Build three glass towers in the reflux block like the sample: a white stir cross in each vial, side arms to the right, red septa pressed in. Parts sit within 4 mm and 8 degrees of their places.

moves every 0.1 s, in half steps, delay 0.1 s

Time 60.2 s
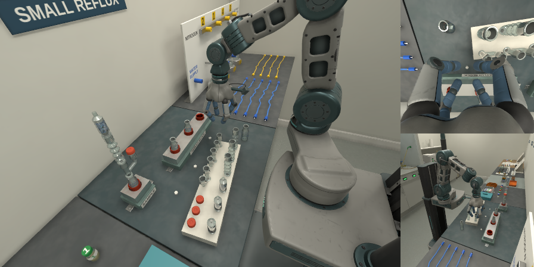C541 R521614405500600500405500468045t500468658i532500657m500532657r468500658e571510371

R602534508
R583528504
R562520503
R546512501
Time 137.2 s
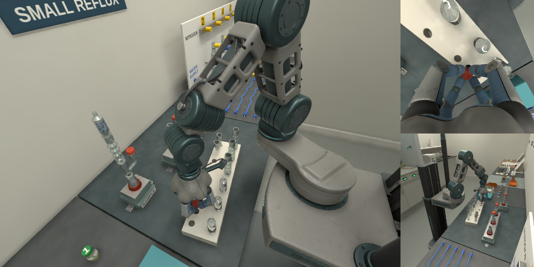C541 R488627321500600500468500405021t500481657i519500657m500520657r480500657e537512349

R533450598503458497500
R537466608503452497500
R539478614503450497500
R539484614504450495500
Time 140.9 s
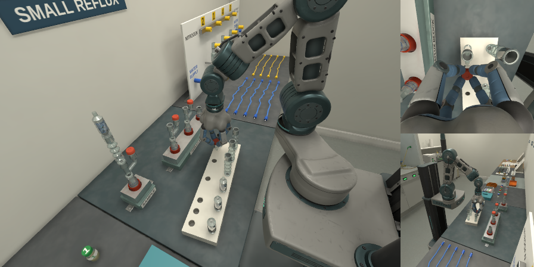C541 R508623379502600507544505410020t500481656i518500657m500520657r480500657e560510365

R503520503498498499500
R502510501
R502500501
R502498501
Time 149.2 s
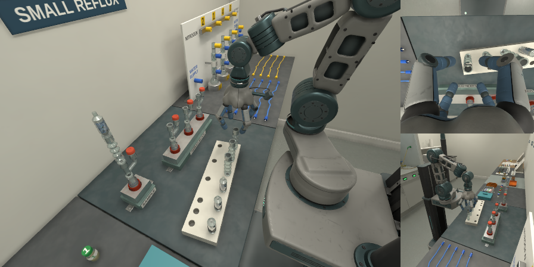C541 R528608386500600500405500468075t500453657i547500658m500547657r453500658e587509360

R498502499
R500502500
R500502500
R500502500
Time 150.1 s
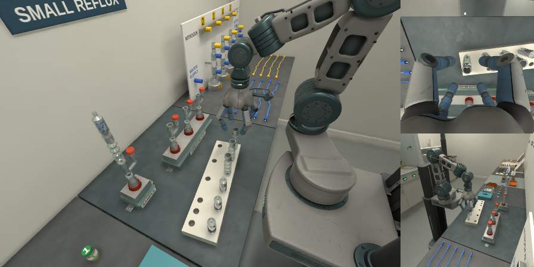C541 R528609386500600500405500468074t500454657i547500658m500547657r453500658e587509361

R499588502t500512500i488500500m500488500r512500500e446504533
R503592499t500512500i487500500m500488500r512500500e440514530
R501572498t500512500i488500500m500488500r512500500e455516522
R498544499t500512500i487500500m500488500r512500500e473512512
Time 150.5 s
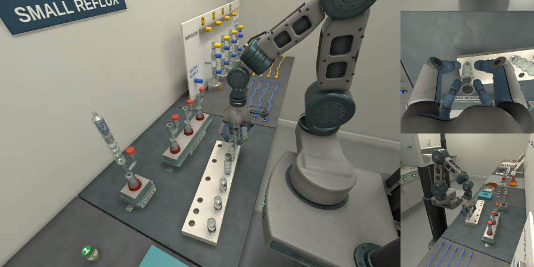C541 R528628386501600500405501468042t500471658i531500658m500531658r469500658e576510366

R500518500t500511500i487500500m500487500r513500500
Rt500502499i496500498m500496498r504500498
Rt500505497i492500496m500492496r508500496
Rt500509495i487500493m500487493r512500493
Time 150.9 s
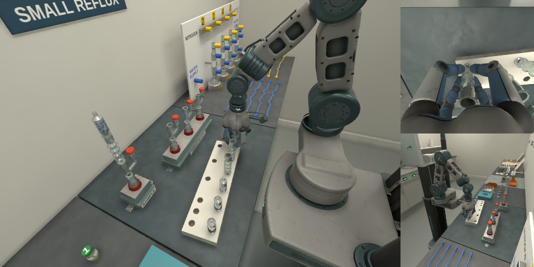C541 R528631386500600500405500468024t500479658i522500658m500522658r479500658e572512368

Ri486500493m500485493r514500493
Rr513500494
hold
R500498500
R500486500
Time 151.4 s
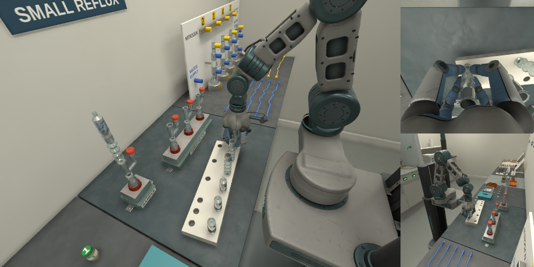C541 R528631386500600500405500468021t500481656i520500657m500521657r480500656e572512368

R499472502
R493450510
R482432525
R467420549
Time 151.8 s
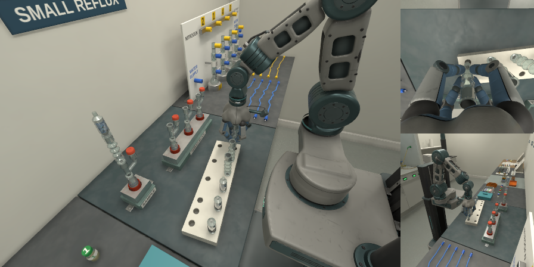C541 R527623387500600500405500468021t500481656i520500657m500521657r480500656e576510367

R453412571
R447410584
R448412587
R446414588
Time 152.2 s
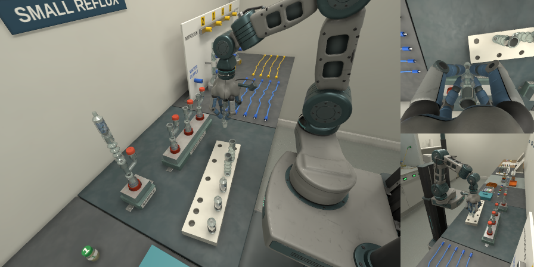C541 R518604402500600500405500468021t500481656i520500657m500521657r480500656e576510368

R440418590
R434426589
R431436585
R434450574
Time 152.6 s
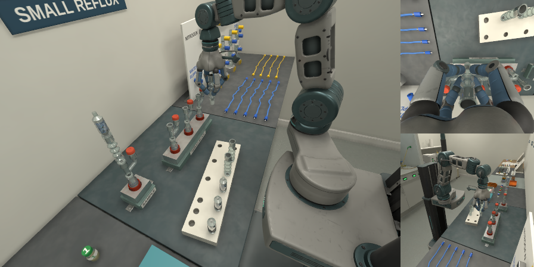C541 R505587421500600499405500468021t500481656i520500657m500521657r480500656e564513377

R440462561
R451474546
R462486536
R475496522
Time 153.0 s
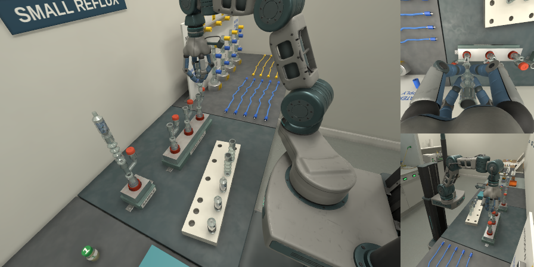C541 R493579434500600500405500468021t500481656i520500657m500521657r480500656e547519387

R486502511
hold
R499502502
hold
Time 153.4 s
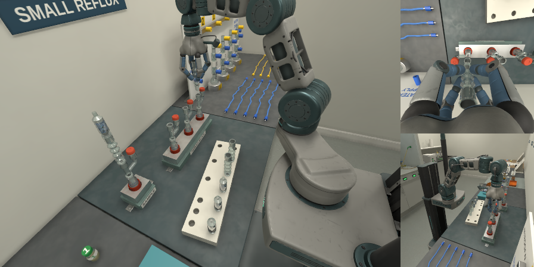C541 R491580436500600500405500468021t500481656i520500657m500521657r480500656e545520388

R500502500
R500502500
R500502500
R500502500
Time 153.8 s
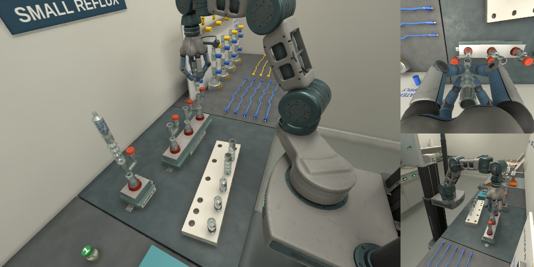C541 R491580436500600500405500468021t500481656i520500657m500521657r480500656e545520388

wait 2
R500500500
R500504500
R501508498
R501510498
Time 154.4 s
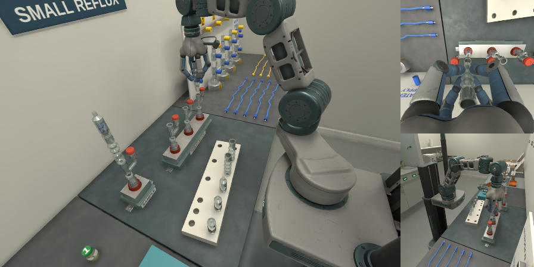C541 R491581436500600500405500468021t500481656i520500657m500521657r480500656e545520388

R501512498
R501512498i487499494r512499495
R501510498
R501510498
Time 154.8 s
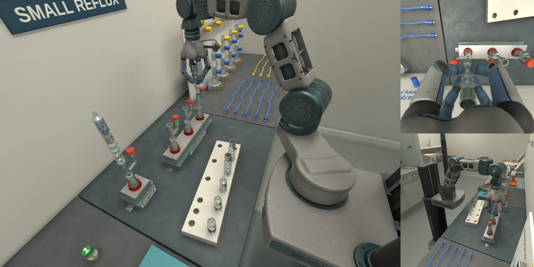C541 R491583435500600500405500468021t500481656i520500657m500521657r480500656e546520388

R501512498
R500512500
R500510500
R501510498
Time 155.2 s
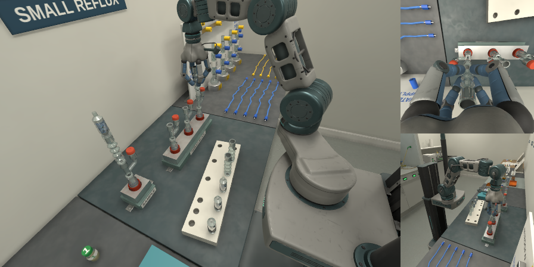C541 R491586435500600500405500468021t500481656i520500657m500521657r480500657e546520388

R499510497
R499510497
R499510497
R499510497
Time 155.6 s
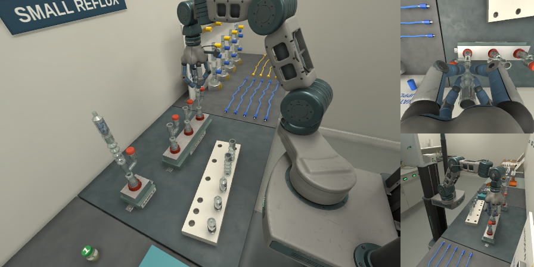C541 R491588435500600500405500468021t500481656i520500657m500521657r480500657e546520388

R500512500
R500510500
hold
Ri488499494r512499494
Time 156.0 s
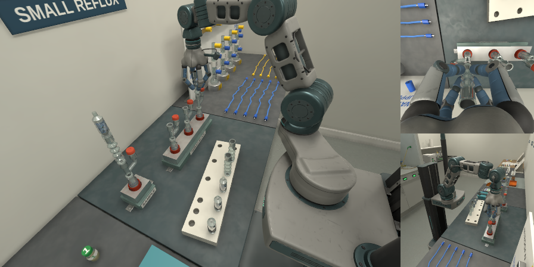C541 R491590434500600500405500468021t500481656i520500657m500521657r480500657e546520388

Ri488499494r512499494
Ri487499494r512499494
R500502500t500505498i493499497m500492496r507499497
Rt500501500i499500500m500499500r501500500
R500504500t500498500i502500500m500502500r498500500
Rt500496500i504500500m500504500r496500500
Rt500490500i509500500m500509500r491500500
Rt500477500i522500500m500522500r478500500
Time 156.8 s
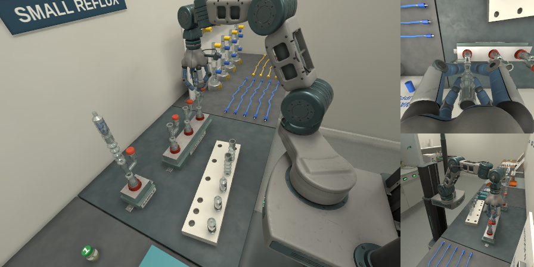C541 R491591434500600500405500468031t500476657i525500657m500525657r475500657e546520388

Rt500478500i522500500m500522500r478500500
Rt500485500i516500500
Rm500507500r492500500
hold
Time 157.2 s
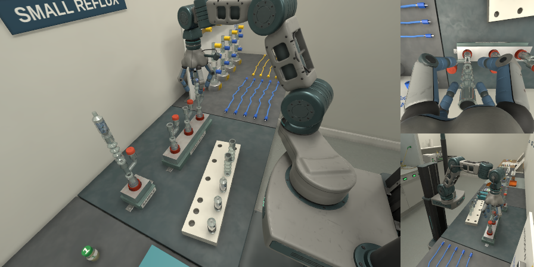C541 R491591434500600500405500468074t500454657i546500657m500546657r454500657e546520388

hold
R500498500
R503496497e506504501
R514492493
R532486486
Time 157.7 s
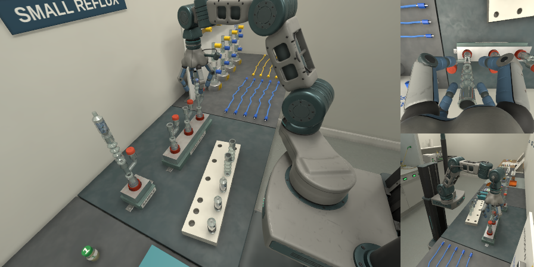C541 R492590434500600500405500468074t500454657i546500657m500547657r453500657e547520388

R553476475
R566482455
R570504426
R565524404
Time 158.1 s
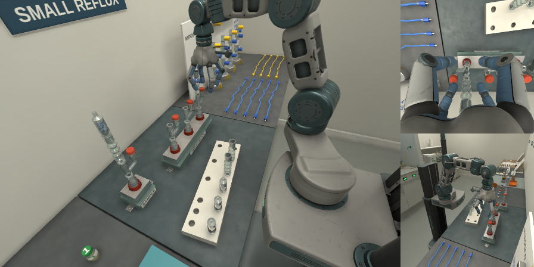C541 R503587427499600500405500468074t500454657i546500657m500547657r453500657e557516382

R559532393
R550538389
R538542385
R528544383
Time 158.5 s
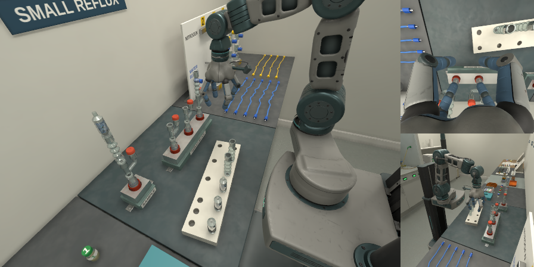C541 R515595403500600501405500468074t500454657i546500657m500547657r453500657e574510369

R521544384
R517540394
R516534411
R514526430
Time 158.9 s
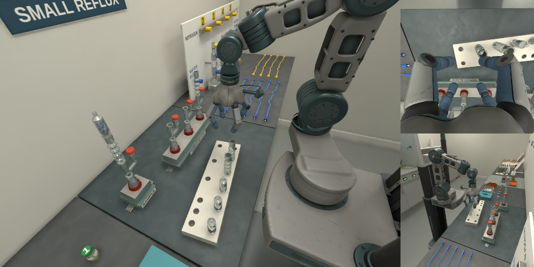C541 R520604380500600501405500468074t500454657i546500657m500547657r453500657e583509363

R510518448
R508514466
R504508480
R502504490
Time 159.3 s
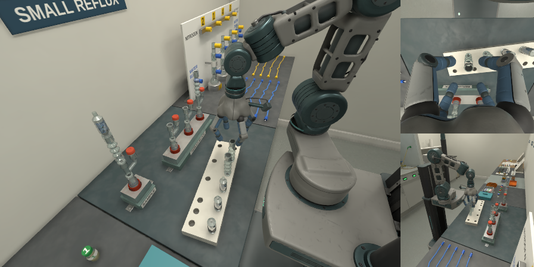C541 R522608370500600501405500468074t500454657i546500657m500547657r453500657e586509363

hold
R500502500
R500502500
R500502500
